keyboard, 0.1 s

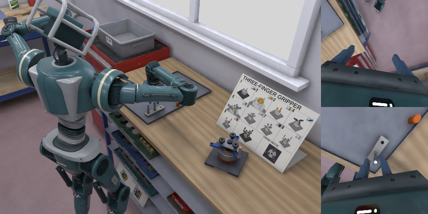R -44 939 1312, 0 100 0, 100 0 -10, 30. L -494 725 1477, 0 100 0, -100 0 4, 110. Base. Camera 1023, -1 60 80, 100 1 0

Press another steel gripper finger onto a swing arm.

R> f5
